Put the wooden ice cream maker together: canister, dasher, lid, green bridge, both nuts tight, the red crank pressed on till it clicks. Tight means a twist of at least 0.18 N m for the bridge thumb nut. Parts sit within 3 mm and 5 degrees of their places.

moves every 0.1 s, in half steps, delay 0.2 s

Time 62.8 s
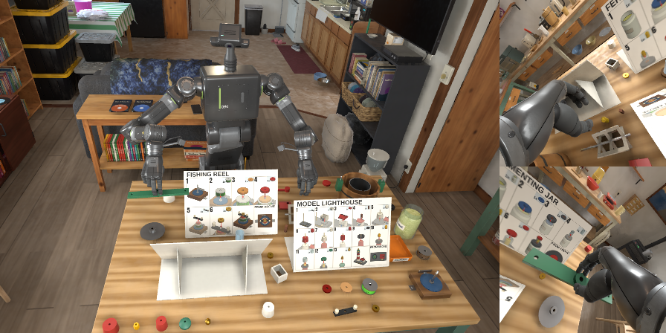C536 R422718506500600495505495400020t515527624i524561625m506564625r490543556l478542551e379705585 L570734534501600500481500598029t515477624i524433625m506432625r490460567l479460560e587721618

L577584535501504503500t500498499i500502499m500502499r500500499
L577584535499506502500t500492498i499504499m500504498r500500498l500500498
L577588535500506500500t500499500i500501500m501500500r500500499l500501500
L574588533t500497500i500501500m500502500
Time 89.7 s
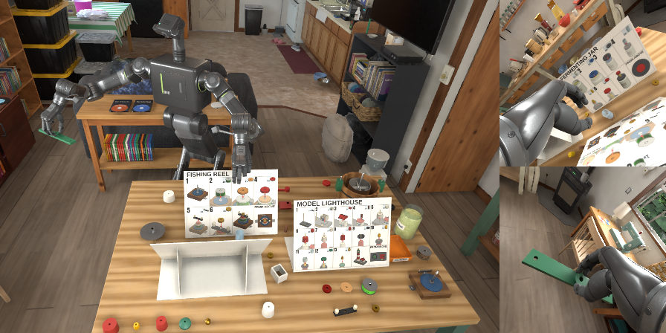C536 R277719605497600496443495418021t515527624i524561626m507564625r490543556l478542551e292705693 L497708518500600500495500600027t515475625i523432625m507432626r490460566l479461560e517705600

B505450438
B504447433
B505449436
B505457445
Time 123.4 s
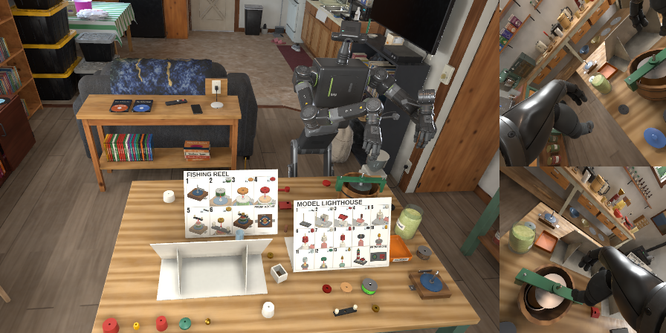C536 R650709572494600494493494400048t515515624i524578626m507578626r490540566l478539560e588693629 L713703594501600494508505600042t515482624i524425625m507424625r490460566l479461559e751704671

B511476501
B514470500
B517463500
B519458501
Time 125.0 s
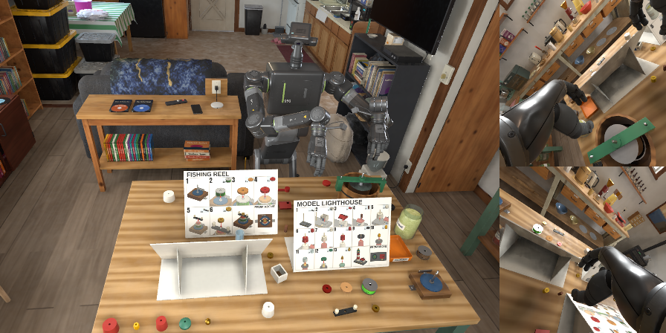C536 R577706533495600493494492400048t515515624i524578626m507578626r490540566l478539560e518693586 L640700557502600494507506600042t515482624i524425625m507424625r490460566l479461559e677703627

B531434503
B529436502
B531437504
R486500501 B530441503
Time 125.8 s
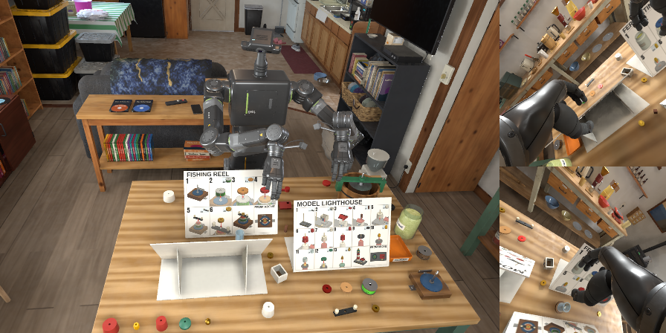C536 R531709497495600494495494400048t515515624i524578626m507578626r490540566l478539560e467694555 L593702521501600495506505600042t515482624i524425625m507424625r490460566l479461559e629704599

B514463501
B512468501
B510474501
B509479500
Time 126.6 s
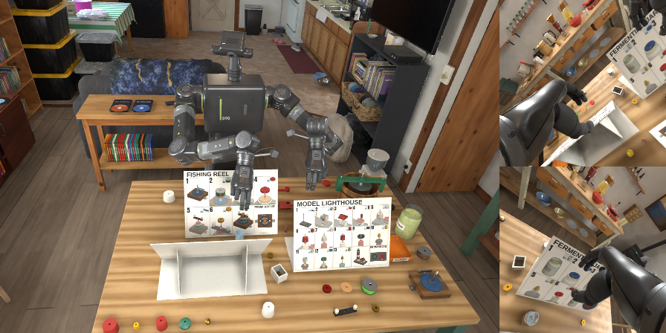C536 R505708482495600494495494400048t515515624i524578626m507578626r490540566l478539560e442694539 L567702506501600495505505600042t515482624i524425625m507424625r490460566l479461559e604704585

hold
hold
hold
hold
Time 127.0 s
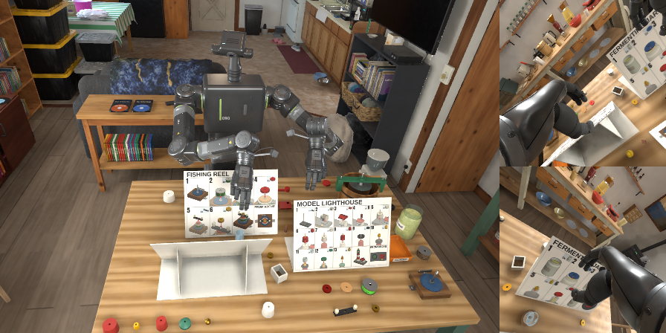C536 R506708482494600494495493400048t515515624i524578626m507578626r490540566l478539560e442694538 L568702507501600495505505600042t515482624i524425625m507424625r490460566l479461559e604704585

hold
hold
hold
R486512503500494500500t500505501i500495500m500495500e479494496
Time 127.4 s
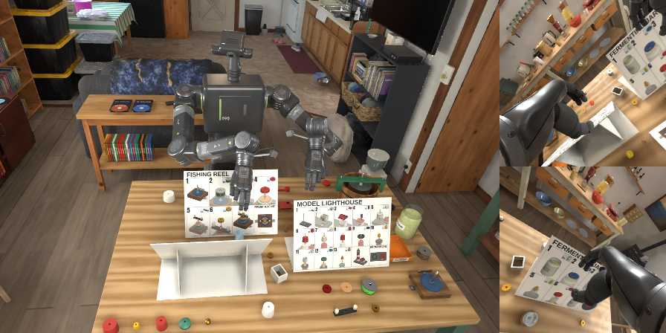C536 R505708482494600494495494400048t515515624i524578626m507578626r490540566l478539560e442694538 L567702506501600495505505600042t515482624i524425625m507424625r490460566l479461559e604704584

R472528504500488500500e453500497
R446552507501478498500t500505500e420520505
R430570511502470497500t500505499i500497499m499497499e400544519 L495500501
R415582516502464497500t500501500i500499500m500499500e388562535
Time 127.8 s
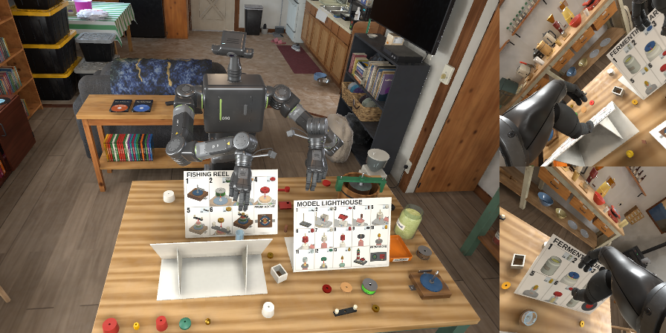C536 R504710482494600494499493400041t515518625i524575626m507574626r490540566l478539560e438694538 L568702506501600495505505600042t515482624i524425625m507424625r490460566l479461559e604704584

R410586518500462496500
R409586520502462497500t500499500
R409586520502462497500
R409588520502462497500
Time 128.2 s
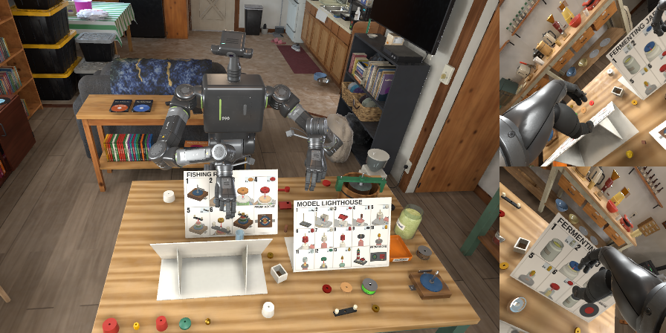C536 R489724485498600494520494402037t515521625i524573625m507572625r490540566l478539560e417705544 L567702506501600495505505600042t515482624i524425625m507424625r490460566l479461559e604704584

R407588519501462498500
R407586519503462499500
R409586520503462499500
R409588520503464499500
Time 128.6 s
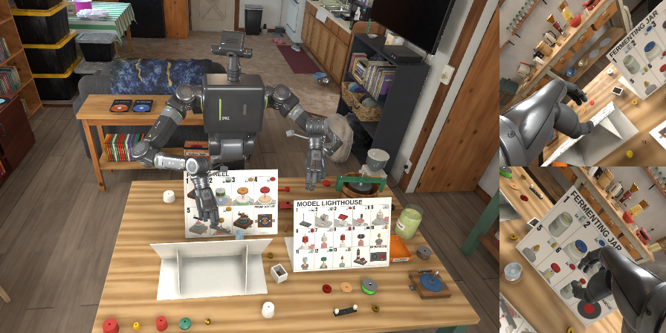C536 R472741488501600494544495410037t515521624i524573626m507573626r490540566l478539560e397711556 L567702506501600495505505600042t515482624i524425625m507424625r490460566l479461559e604704584

R410586521503464499500
R409586520503466499500
R409588520502466501500
R413586520502468501500
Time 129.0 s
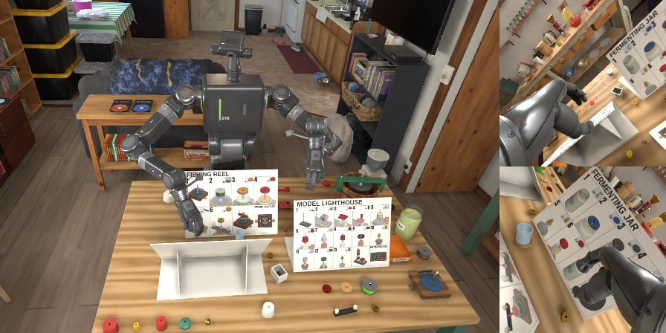C536 R455757491502600496565496424037t515521624i524573626m507573626r490540566l478539560e383711566 L567702506501600495505505600042t515482624i524425625m507424625r490460566l479461559e604704584

R422578521502470501500
R440560515502480501500
R461542511502488501500
R480522506499494502500
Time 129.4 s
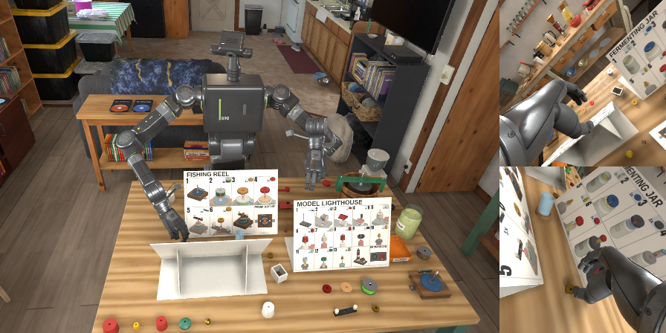C536 R438773495502600499579497439037t515521624i524573626m507573626r490540566l478539560e377710573 L567702506501600495505505600042t515482624i524425625m507424625r490460566l479461559e604704584

hold
hold
hold
hold
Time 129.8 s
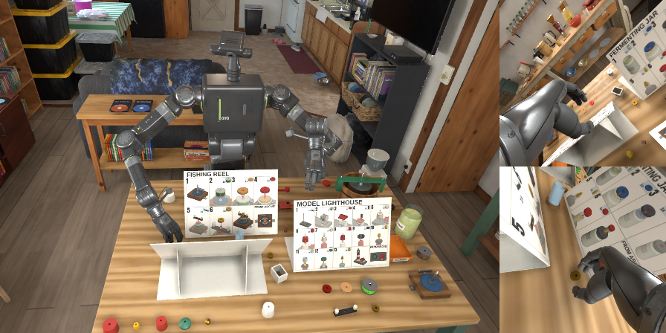C536 R433778496502600499583498444037t515521624i524573626m507573626r490540566l478539560e376711575 L567702506501600495505505600042t515482624i524425625m507424625r490460566l479461559e604704584

R502502501
R504504500
hold
hold
hold
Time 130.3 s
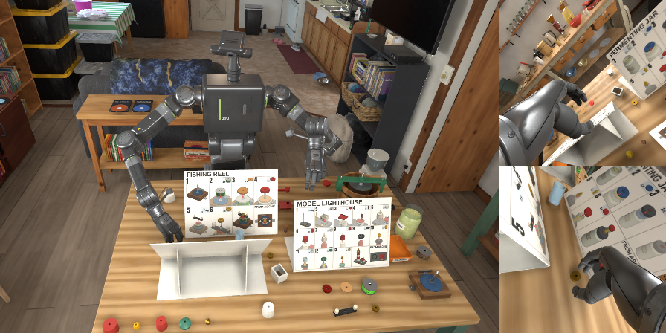C536 R433779496501600499583498444037t515521624i524573626m507573626r490540566l478539560e377711575 L567702506501600495505505600042t515482624i524425625m507424625r490460566l479461559e604704584

R507510497
R513520494
R515534490
R510538492
R507536497
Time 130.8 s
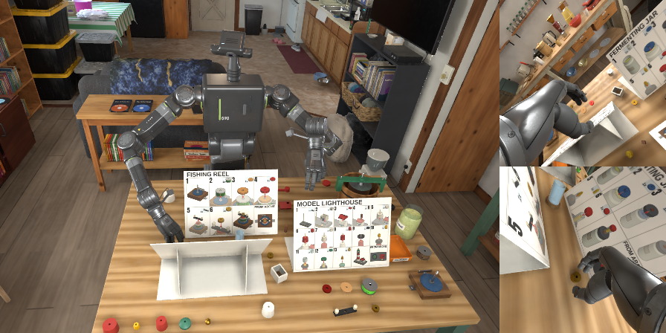C536 R435780496502600499583498444037t515521624i524573626m507573626r490540566l478539560e378713574 L567702506501600495505505600042t515482624i524425625m507424625r490460566l479461559e604704584

R502526501
R501516503500500500500
hold
hold
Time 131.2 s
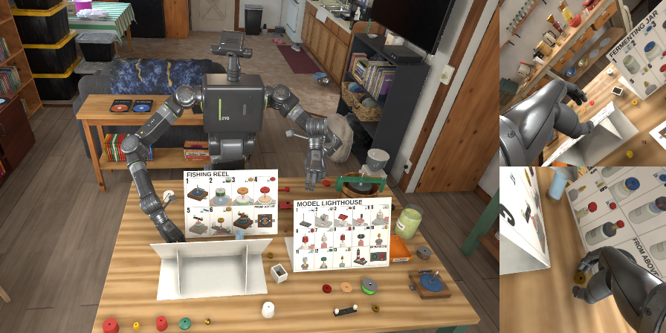C536 R436786494501600499583498444037t515521624i524573626m507573626r490540566l478539560e382716572 L567702506501600495505505600042t515482624i524425625m507424625r490460566l479461559e604704584

hold
R500500500500502500500t500505500i500494500m500494500 L489498510501496498500t500499500
L473492521504490498500t500495500i500503500m500502500r500500499
Rt500505500i500494500m500494500 L447482541505480496500t500498500i500502500r499500500e486476468
R499502502500498500500t500504500i500494500m500494500 L426476553509472494500t500497500e487450455
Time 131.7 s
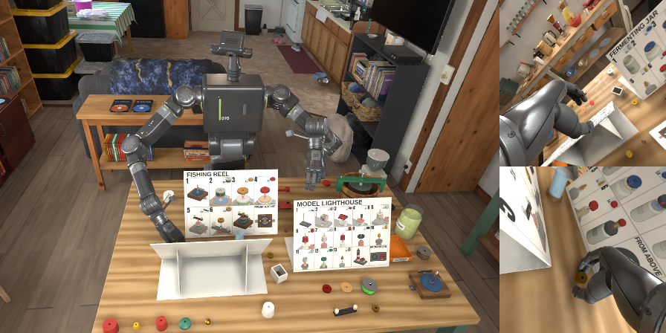C536 R436787494501600499582498443035t515522624i524571626m507571626r490540566l478539560e382716572 L567702507501600495505505600042t515482624i524425625m507424625r490460566l479461559e603704584

Rt500504500i500494500m500494500 L408476559510468492500t500492499i499504499m500504499r500500498l500500498e481428442
Rt500504500i500494500m500499500 L398482557510468492500t500499500i500501500m500501500r500500501l500500501e472410434
Rt500499500i500494500 L392496547511468493500t500502500r500500501l500500501e464388432
Rt500503499i500498499m499496498 L389512536510470495500i500498501e454376433
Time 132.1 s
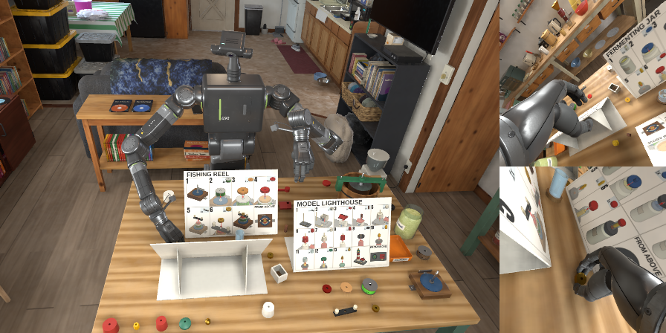C536 R436787494501600499582498444022t515527625i524563626m507564626r490540566l478539560e382716572 L554698515505600500489500599034t515477624i524428625m506427625r490460565l479461559e601697577

Rt500509498i499497499m499493498r500500499l501500499 L398536518510472495500e444404438
Rt501513497i499496498m500493498r500500497l501500497 L406556501508474495500e426442441
L422578483507478497500e430466453
Ri499495498r500500497l501500497 L440592471504484498500e444470466
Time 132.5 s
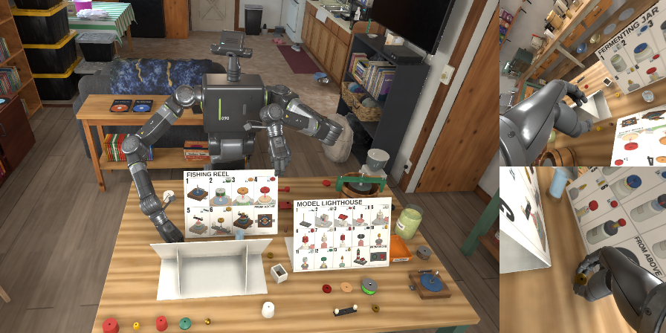C536 R436787494502600499583498444020t515527624i524560626m506563626r490540566l479539559e382716572 L534700522510599508469495595036t515478624i523427626m507427625r490460566l478461560e593678565

R502500501t500512497m499493497r500500497l501500498 L464604462502488501500e461476479
R503496502l500500498 L482610456501492503500e475506487
R502488501r500500497l500500498 L497612454e485528493
R502478501t500513497m500493498l500500498e487482499 L507614453498500503500
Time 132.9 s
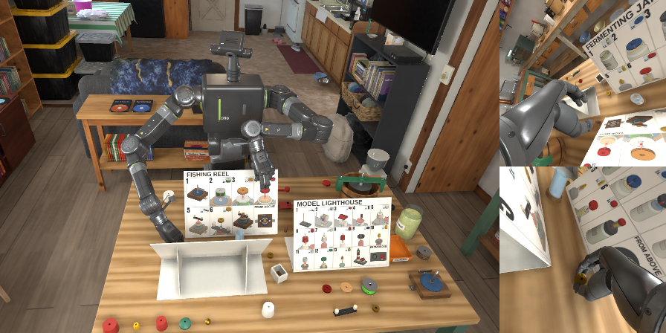C536 R436787494502600499583498444019t516528624i524560625m507563626r490540562l479539556e382716572 L521716518511599513458493590036t515479624i523427626m507427625r490460566l478461560e582672558

R501468503r500501497l500501498 L516612454495504504500
R502462501l500501498 L525610454494508506500e514562515
R502468501 L533614457493512508500e520568521
R502476501t500512497r499501499l500501499 L538612457490516508500
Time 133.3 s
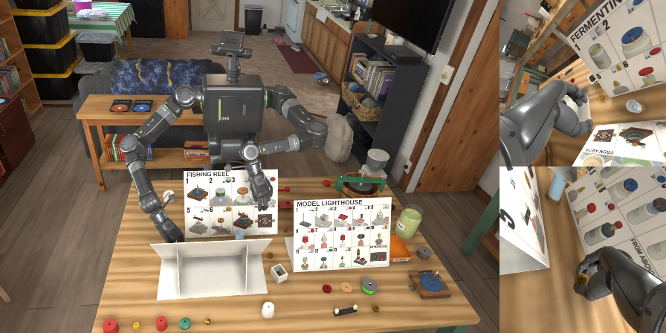C536 R436783494501600499583498444018t516528624i524560625m506563626r491540559l479540553e380714572 L521736508509599512457493590036t515479624i523427626m507427625r490460566l478461560e579679557

R501486503 L541608459489518507500
L544608461489520507500
Rr500501499l500501499 L546604462488522509500e525542529
L546598467488524509500e521536527
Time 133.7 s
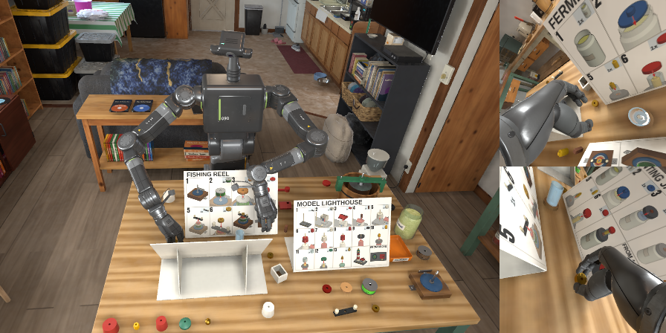C536 R436779494501600499583498444018t516528625i524560625m506563626r490541557l478541552e379712572 L527757499506600507465495594036t515479624i523427626m507427625r490460566l478461560e582691561

L539576474489520507500
L525552485492514505500
L516526493
L508512498
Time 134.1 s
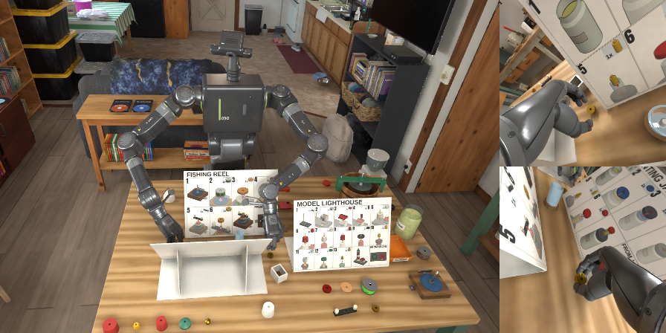C536 R436778495501600499583498444018t516528625i524560625m506563626r490542556l478542551e379712572 L535775492502600500478500598036t515479624i523427626m507427625r490460566l478461560e585699565

R502500501
hold
hold
hold
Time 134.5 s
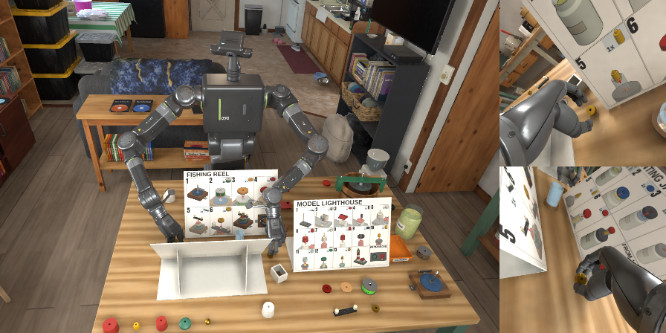C536 R436778494502600499583498444018t516528625i524560625m506563626r490542556l478542551e379712572 L537778491501600498481502598036t515479624i523427626m507427625r490460566l478461560e586701566

hold
L503504502
hold
L503504502
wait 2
Rt499512497m500492497r500501500 L503510495500502500500
L504520486
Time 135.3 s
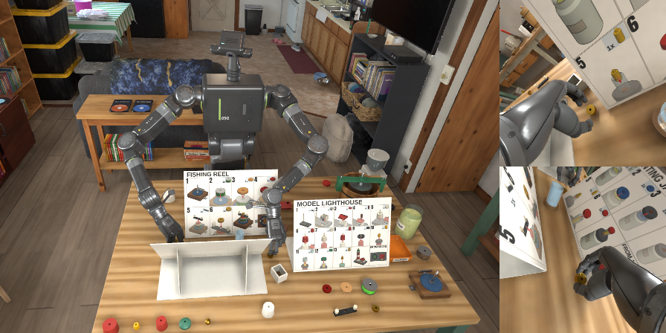C536 R436778494501600499583498444018t516528625i524560625m506563626r490542556l478542551e379712572 L537779491501600498481502598036t515479624i523427626m507427625r490460566l478461560e586701567

L502534485
L503538488
L501534494
L503526499
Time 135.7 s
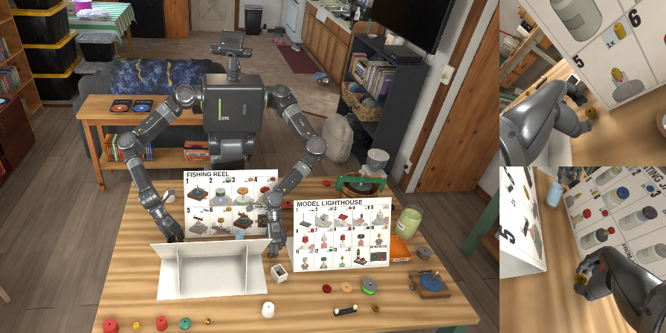C536 R436778494501600499583498444018t515528625i524560625m507563626r490543556l478542551e379712572 L537782489501600499482501598036t515479624i523427626m507427625r490460566l478461560e584703566

hold
L501506503
hold
hold
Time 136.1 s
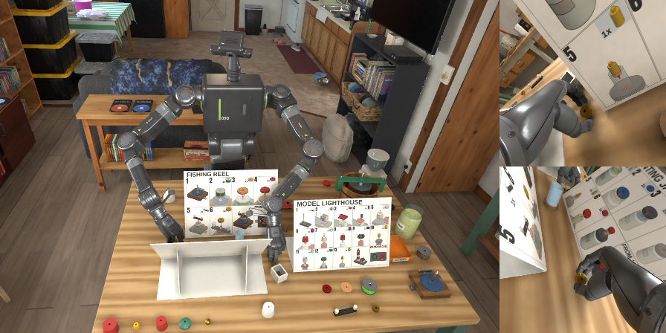C536 R436778494502600499583498444018t515528625i524560625m507563626r490543556l478542551e379712572 L537787488501600499482501598036t515479624i523427626m507427625r490460566l478461560e581705566

R502486501 L502502501t500496500i500506499m500505500
R502466501 L502502501499502502500
R502434501 Lt500496500i500505500m500505500
R501410503 L503502502500500500500t500497500i500504500m500505500
R501390503 L501502503t500497500i500504500m500505500
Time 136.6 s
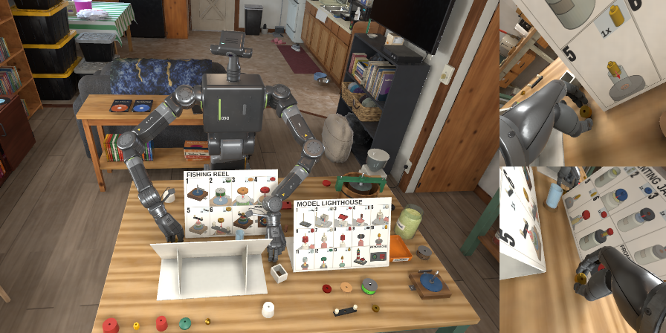C536 R436776494502600499583498444018t515528625i524560625m507563626r490543556l478542551e378711572 L537787488500600498482502598029t515476624i523432625m506431625r490460566l478461560e581706566

R501384503 Lt500497500i500505500m500505500
R502380501 Lt500497500i500504500m500505500
R503380502t500514496m499491496 Lt500499500i500500499m500501500
R502380501 Lt500493498i500502499m500502498r500500499l500500499
